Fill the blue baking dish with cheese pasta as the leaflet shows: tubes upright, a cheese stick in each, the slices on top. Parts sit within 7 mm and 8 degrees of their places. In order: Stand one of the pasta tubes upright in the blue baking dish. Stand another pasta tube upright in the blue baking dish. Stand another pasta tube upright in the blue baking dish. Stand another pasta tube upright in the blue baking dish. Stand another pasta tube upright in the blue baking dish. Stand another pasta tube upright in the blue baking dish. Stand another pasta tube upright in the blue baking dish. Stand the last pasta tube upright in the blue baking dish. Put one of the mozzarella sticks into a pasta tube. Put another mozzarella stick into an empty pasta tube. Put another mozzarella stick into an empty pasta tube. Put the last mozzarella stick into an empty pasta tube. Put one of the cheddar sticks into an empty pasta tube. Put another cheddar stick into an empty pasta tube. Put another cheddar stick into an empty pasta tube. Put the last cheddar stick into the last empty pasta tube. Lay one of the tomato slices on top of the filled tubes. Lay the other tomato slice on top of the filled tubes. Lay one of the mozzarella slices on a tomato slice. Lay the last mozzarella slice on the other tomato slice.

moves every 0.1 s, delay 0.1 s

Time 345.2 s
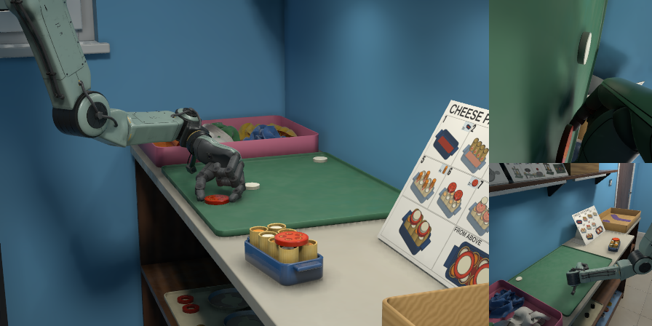C513 R482619682483549415598498480034t517519648i519592650m508553584r487549575e410568668

Rm500500497r500501497
hold
R500500500500500500500
R500499500500500501500
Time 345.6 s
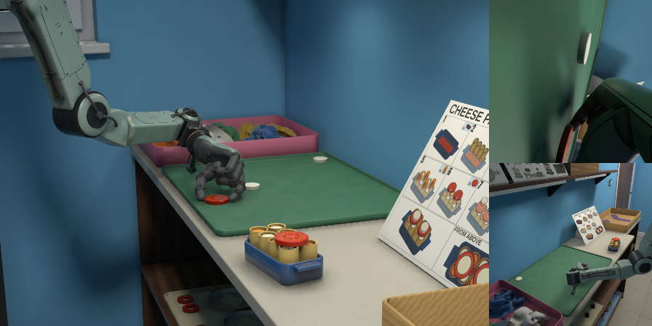C513 R482619682483549415598498480034t516519649i519592650m508553580r487550571e410568668

R500499499501500502500
R500497499
R500495500
R500494500t499507499i501493499m500501499r500501499
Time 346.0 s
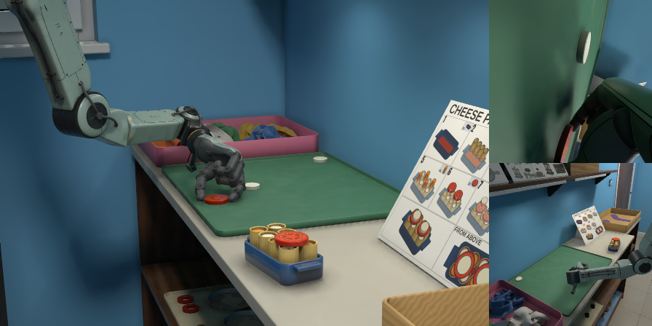C513 R482618682482550415598500480034t519519649i519591650m508553580r487550571e410568668

R500495500
hold
hold
hold
